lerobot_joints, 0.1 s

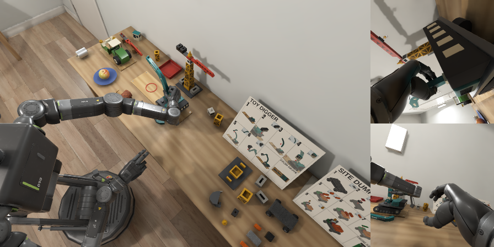R joints 50 30 -76 115 -38 -33 108, 459 95 182, 43 75 -49, 59 18 79, 54, tips 15 12 124, 24 82 126, 6 81 126, -10 40 66, -21 39 59. L joints 71 24 -70 37 -9 -101 22, 572 515 143, -62 75 -22, -77 -64 -4, 12, tips 11 -32 124, 24 -59 125, 6 -60 126, -10 -43 56, -22 -41 51. Torso joints 256. Base. Camera 652 -274 1138, 2 49 -87, 100 -3 0
{"right_j1.pos": 49.9, "right_j2.pos": 30.3, "right_j3.pos": -76.2, "right_j4.pos": 115.0, "right_j5.pos": -37.7, "right_j6.pos": -32.6, "right_j7.pos": 107.9, "right_grip.pos": 56, "right_thumb_x.pos": 15.1, "right_thumb_y.pos": 12.3, "right_thumb_z.pos": 124.2, "right_index_x.pos": 24.0, "right_index_y.pos": 81.6, "right_index_z.pos": 125.6, "right_middle_x.pos": 6.0, "right_middle_y.pos": 81.0, "right_middle_z.pos": 125.9, "right_ring_x.pos": -9.9, "right_ring_y.pos": 39.9, "right_ring_z.pos": 65.9, "right_little_x.pos": -21.4, "right_little_y.pos": 38.9, "right_little_z.pos": 59.4, "left_j1.pos": 71.2, "left_j2.pos": 24.4, "left_j3.pos": -69.6, "left_j4.pos": 37.0, "left_j5.pos": -9.4, "left_j6.pos": -100.6, "left_j7.pos": 22.0, "left_grip.pos": 13, "left_thumb_x.pos": 11.1, "left_thumb_y.pos": -32.0, "left_thumb_z.pos": 123.8, "left_index_x.pos": 23.6, "left_index_y.pos": -59.2, "left_index_z.pos": 125.2, "left_middle_x.pos": 6.4, "left_middle_y.pos": -59.6, "left_middle_z.pos": 125.8, "left_ring_x.pos": -10.4, "left_ring_y.pos": -43.0, "left_ring_z.pos": 56.3, "left_little_x.pos": -21.9, "left_little_y.pos": -41.4, "left_little_z.pos": 50.8, "t1.pos": 256.0, "forward.pos": 0.0, "left.pos": 0.0, "turn_left.pos": 0.0}

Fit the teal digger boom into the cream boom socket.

{"right_j1.pos": 50.0, "right_j2.pos": 30.3, "right_j3.pos": -76.2, "right_j4.pos": 115.2, "right_j5.pos": -37.6, "right_j6.pos": -32.7, "right_j7.pos": 107.8, "right_grip.pos": 56, "right_thumb_x.pos": 15.2, "right_thumb_y.pos": 12.4, "right_thumb_z.pos": 124.2, "right_index_x.pos": 24.0, "right_index_y.pos": 82.0, "right_index_z.pos": 125.6, "right_middle_x.pos": 6.0, "right_middle_y.pos": 81.1, "right_middle_z.pos": 125.8, "right_ring_x.pos": -9.9, "right_ring_y.pos": 39.8, "right_ring_z.pos": 65.8, "right_little_x.pos": -20.6, "right_little_y.pos": 39.0, "right_little_z.pos": 59.4, "left_j1.pos": 71.5, "left_j2.pos": 25.7, "left_j3.pos": -69.3, "left_j4.pos": 39.8, "left_j5.pos": -9.1, "left_j6.pos": -102.1, "left_j7.pos": 21.0, "left_grip.pos": 1, "left_thumb_x.pos": 18.0, "left_thumb_y.pos": -53.1, "left_thumb_z.pos": 116.8, "left_index_x.pos": 22.0, "left_index_y.pos": -50.3, "left_index_z.pos": 121.4, "left_middle_x.pos": 5.4, "left_middle_y.pos": -48.5, "left_middle_z.pos": 120.6, "left_ring_x.pos": -10.7, "left_ring_y.pos": -42.5, "left_ring_z.pos": 55.9, "left_little_x.pos": -21.5, "left_little_y.pos": -41.3, "left_little_z.pos": 50.8, "t1.pos": 255.7, "forward.pos": 0.1, "left.pos": 0.2, "turn_left.pos": 0.0}
